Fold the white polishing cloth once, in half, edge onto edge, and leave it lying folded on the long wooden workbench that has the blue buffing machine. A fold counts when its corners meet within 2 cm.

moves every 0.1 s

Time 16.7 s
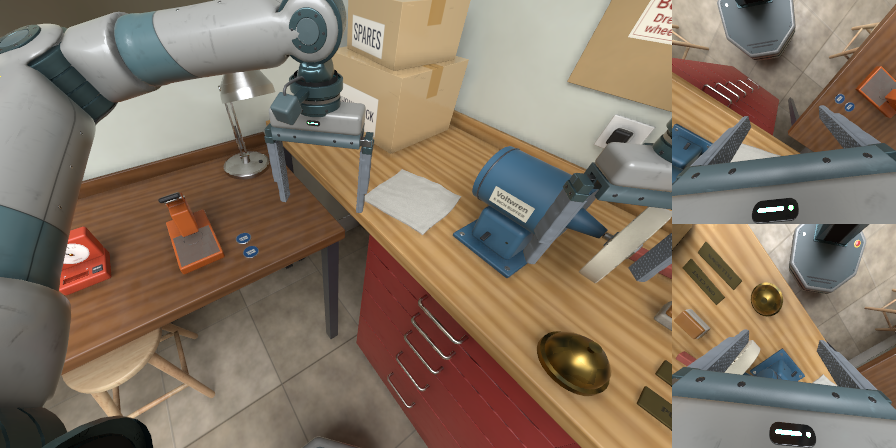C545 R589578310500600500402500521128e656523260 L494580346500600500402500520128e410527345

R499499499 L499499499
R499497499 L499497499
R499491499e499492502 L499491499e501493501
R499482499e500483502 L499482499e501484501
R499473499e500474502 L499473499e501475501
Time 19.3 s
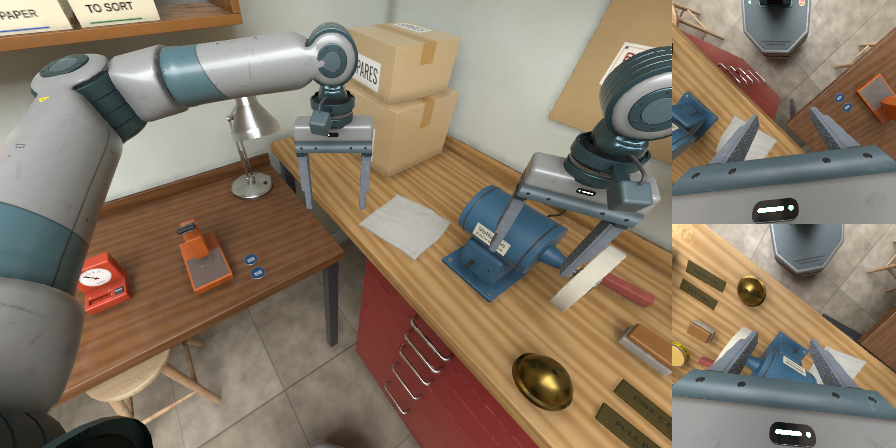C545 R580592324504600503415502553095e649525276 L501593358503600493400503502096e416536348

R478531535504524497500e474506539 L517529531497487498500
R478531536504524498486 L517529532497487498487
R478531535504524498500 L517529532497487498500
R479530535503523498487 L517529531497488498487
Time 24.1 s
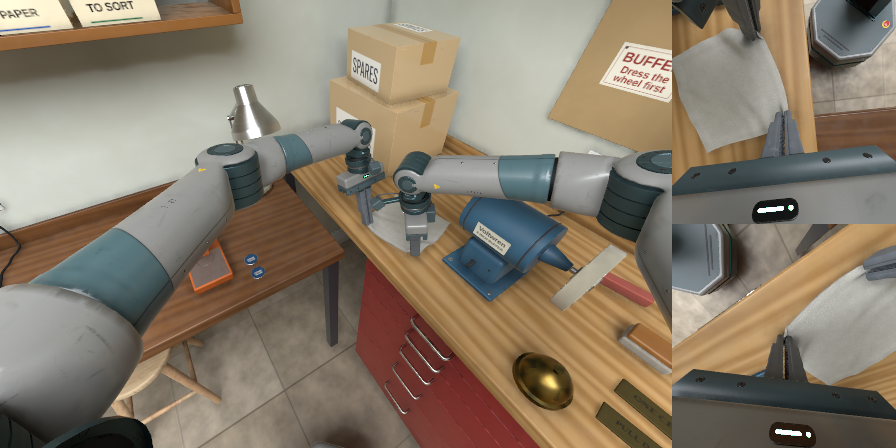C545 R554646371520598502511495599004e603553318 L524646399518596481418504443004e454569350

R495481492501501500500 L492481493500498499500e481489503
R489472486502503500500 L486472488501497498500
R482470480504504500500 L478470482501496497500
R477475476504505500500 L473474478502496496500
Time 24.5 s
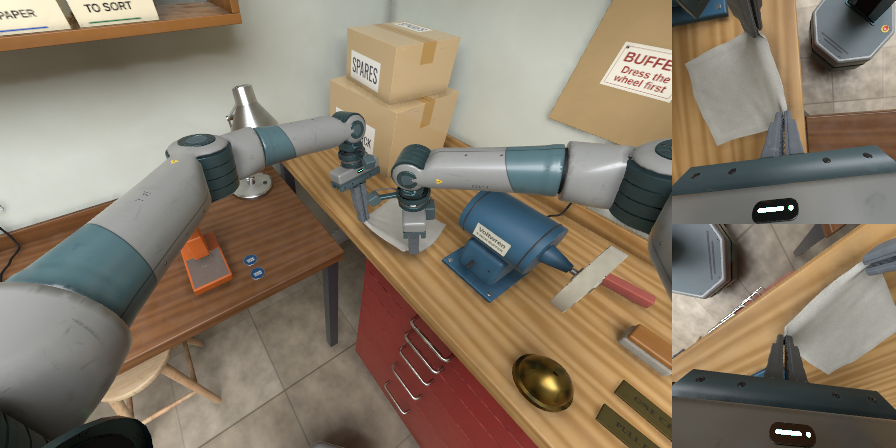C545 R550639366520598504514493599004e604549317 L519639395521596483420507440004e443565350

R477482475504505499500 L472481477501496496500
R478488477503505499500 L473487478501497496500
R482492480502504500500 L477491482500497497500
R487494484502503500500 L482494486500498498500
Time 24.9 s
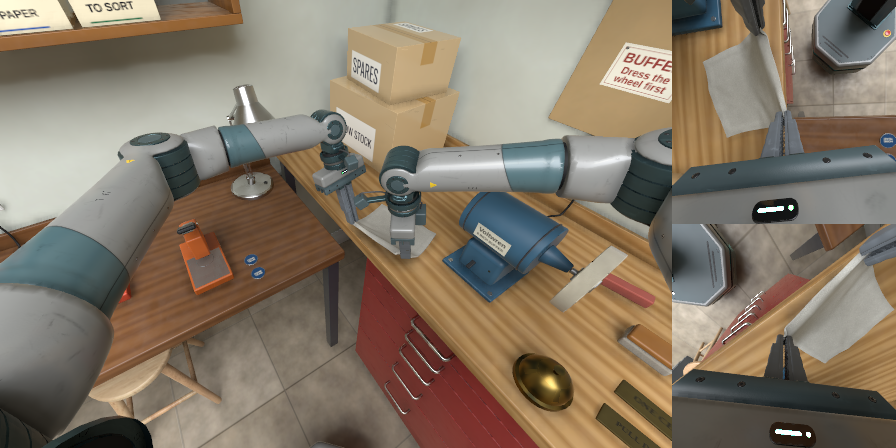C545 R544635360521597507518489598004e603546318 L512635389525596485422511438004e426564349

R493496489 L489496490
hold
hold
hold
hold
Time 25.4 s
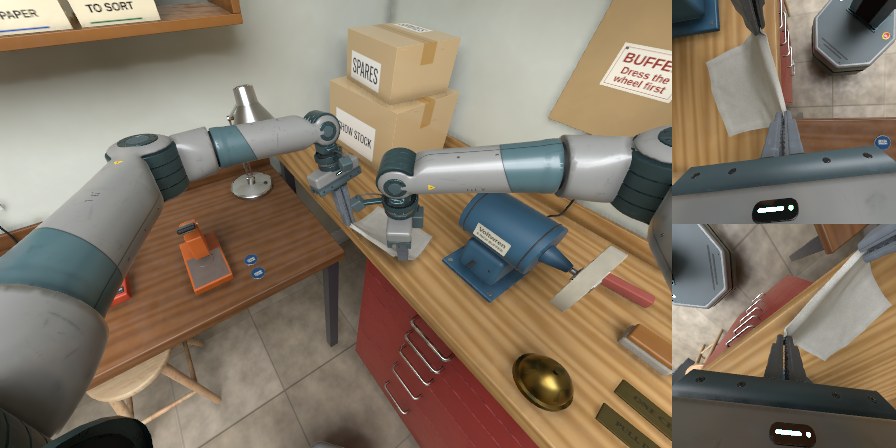C545 R542634358521597508520488597004e603545318 L509634387526595485423512437004e421564348

R505493503500501500500 L504493505500498499500
R511487509501502499500 L510487511501497499500
R520484519502503499500 L518484520501496498500
R527487526503503499500 L525487527501495498500e534493506
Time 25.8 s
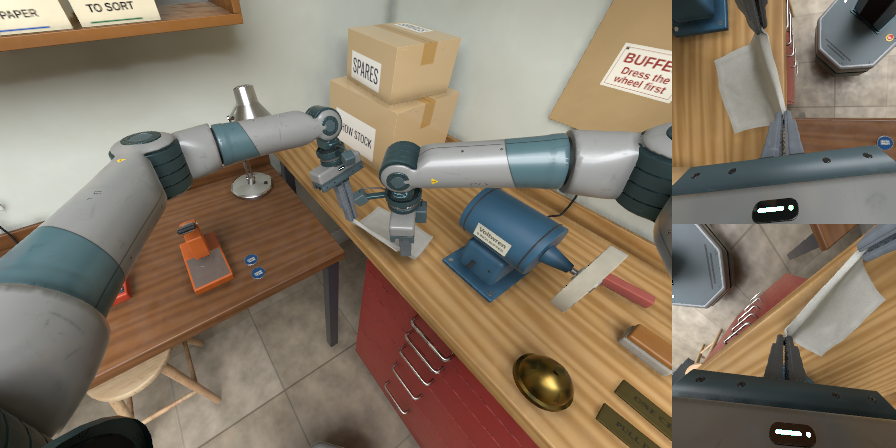C545 R545631361522597509522487597004e604544318 L512631390528595486425513435004e424563349

R533495532503503499500 L530494531501495497500
R534503534503503499500 L532502534502494497500
R534512533503504499500 L531511533502494497500
R532518531503504499500 L529518530502495497500
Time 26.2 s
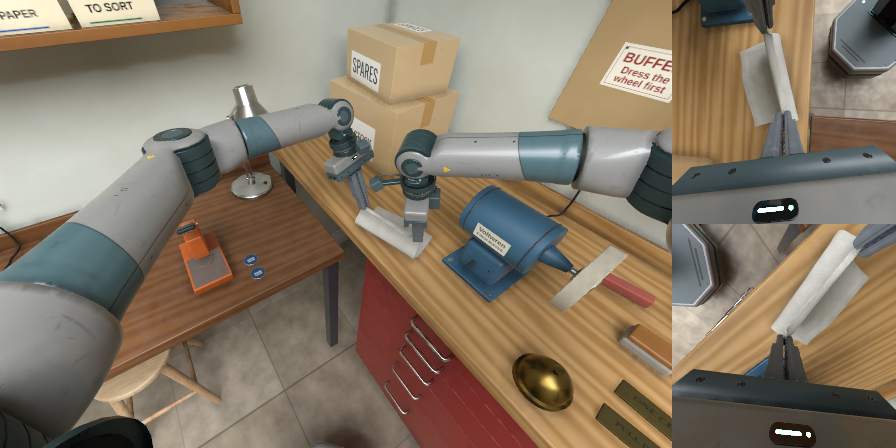C545 R554631372523597511525483595004e606544316 L522631401532594488429515431004e437563351

R528524526503503499500 L524524525502495498500
R522526521503502499500 L519526520502496498500
R516524514 L513524514
R510520508 L508518509
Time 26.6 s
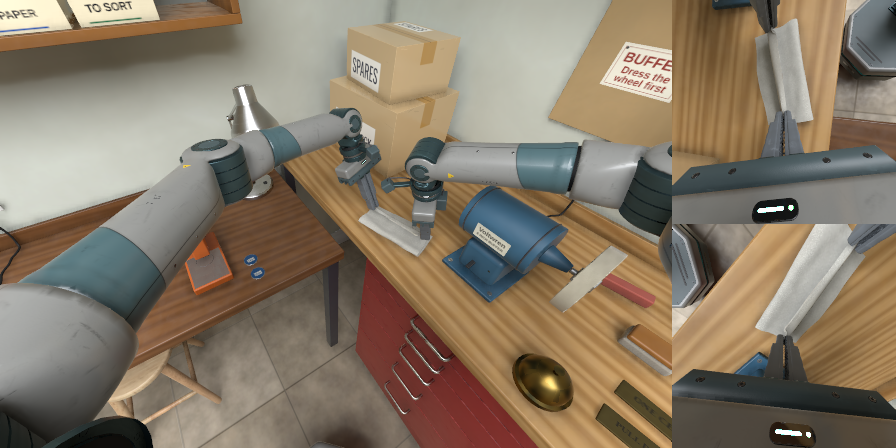C545 R562639379523596513528481594004e607550316 L529639408535593491433518428004e449568350

R506512504 L503511504
hold
hold
L499499499
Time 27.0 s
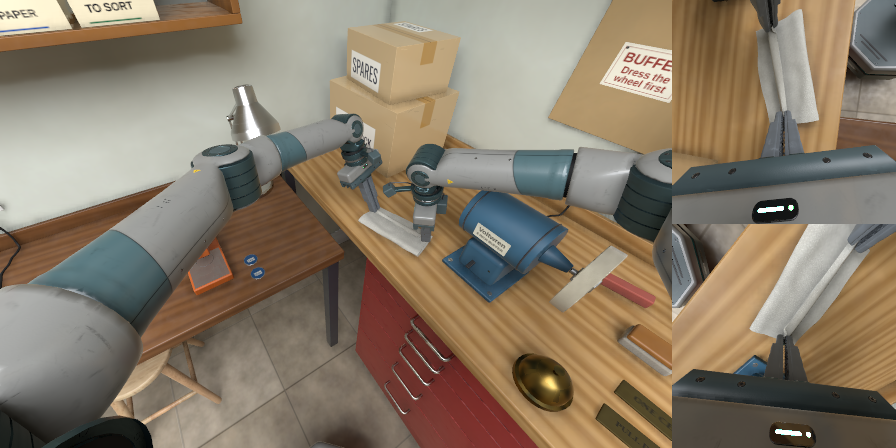C545 R563642381524596514528480594004e607552316 L530643410535593491433519428004e452569349

hold
hold
R501498499500500500513 L499497499501499500513
R501496499500501500526 L499495499501500500526
R501493499 L500492498500500500500
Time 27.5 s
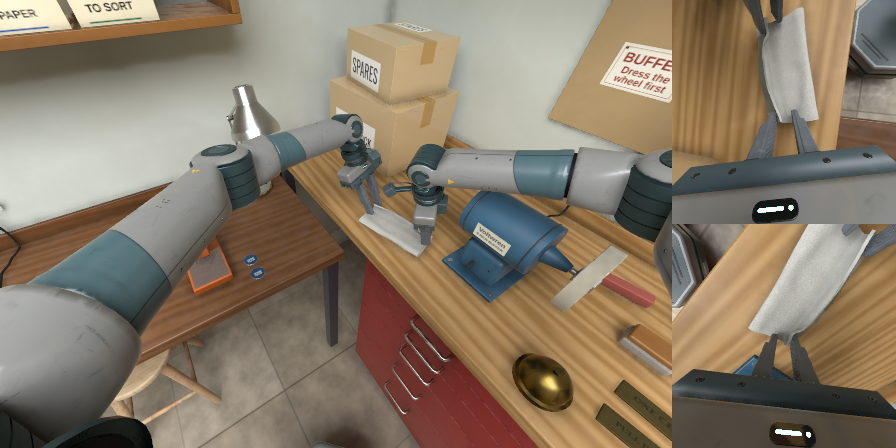C545 R563642381524596513528480594030e607551316 L530642410535593492433519428030e452569349

R500489499500500500504 L500489497500500500504
R500484499 L500483497
R499477498500500500508e498486501 L499476497500500500509e502495501
R497466494 L496466494e492480503
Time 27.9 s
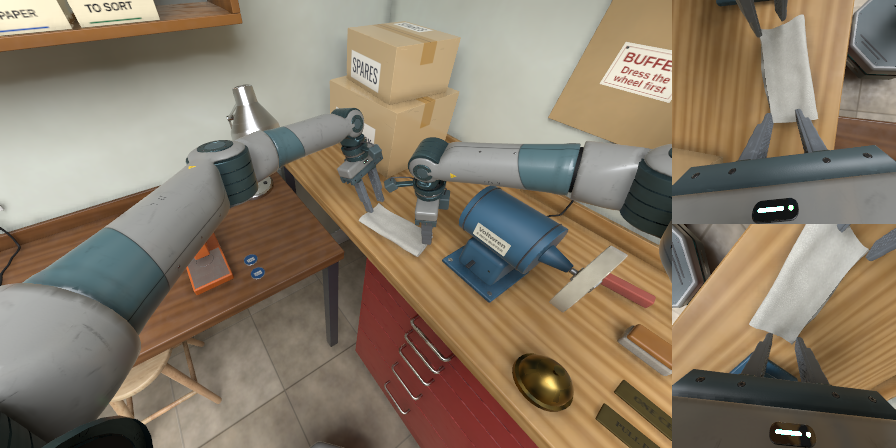C545 R563638381524596513528480594042e608549316 L530638410535593492433519428043e451567350

R495457488500500500510 L492458489500500500510e482475504
R492454480 L486454482
R489457473500500500508 L481456476500500500507
R486465466 L477464471
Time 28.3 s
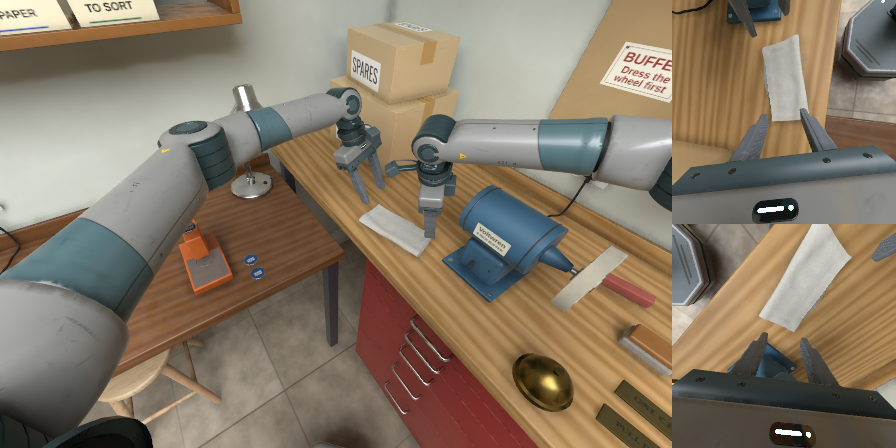C545 R561624375523596514528480594060e610539314 L526624405535593493434519428060e441559351

R484473464500500499504 L475472469499500500504
R486482466 L476482470
R488488471499500500500 L480489475
R493493481 L487493483
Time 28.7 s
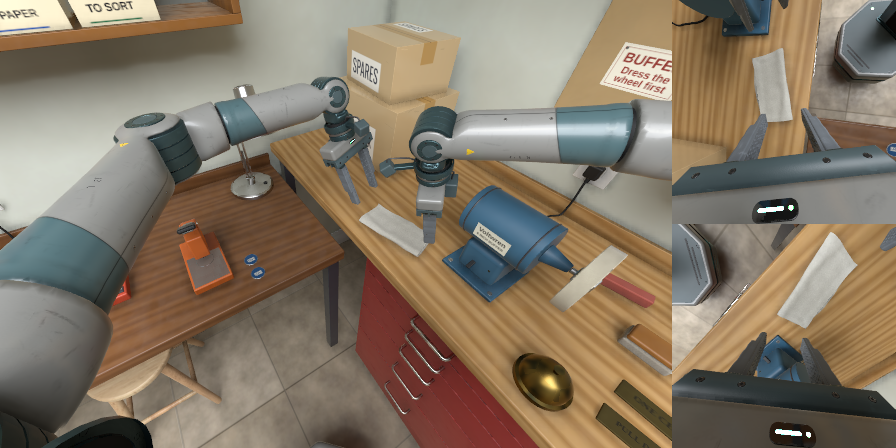C545 R557617365524596514528479594064e612534313 L519617396535593492434519428064e427556350

hold
hold
R500499498
hold
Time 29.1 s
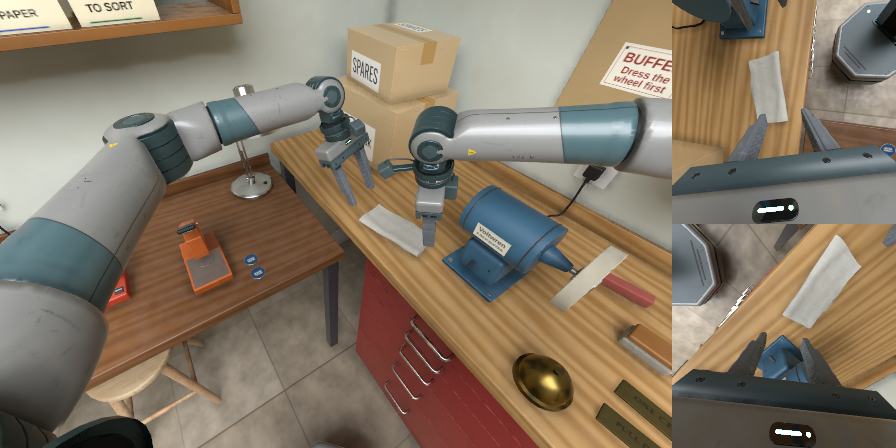C545 R556616363524596513528480594064e612534312 L517616394535593492434519428064e424556350

hold
hold
hold
hold
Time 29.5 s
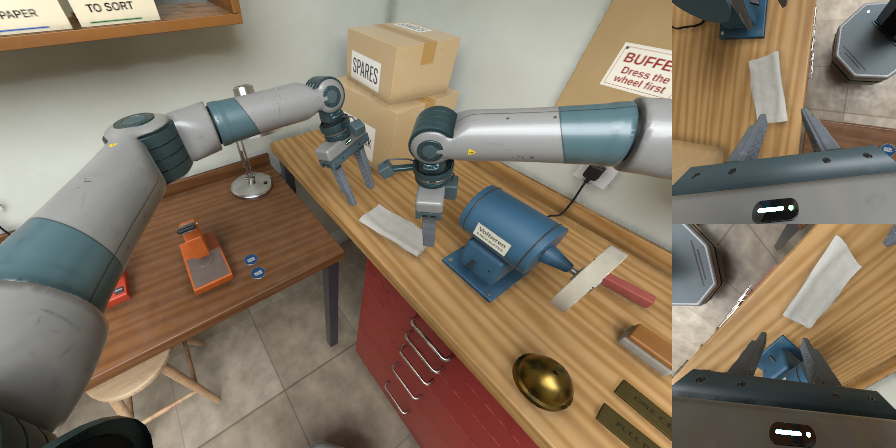C545 R556616362524596513528480594064e612534312 L517616394535593492434519428064e424556350

hold
hold
hold
hold
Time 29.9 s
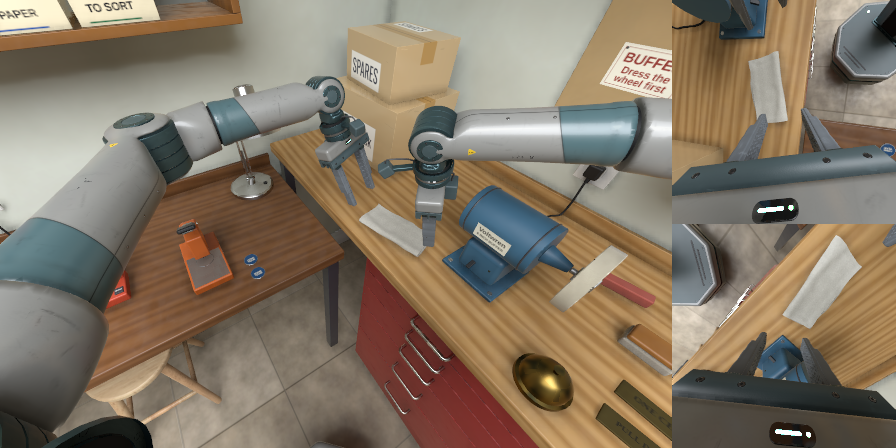C545 R556616363524596513528480594064e612534312 L517616394535593492434518428064e424556350

done
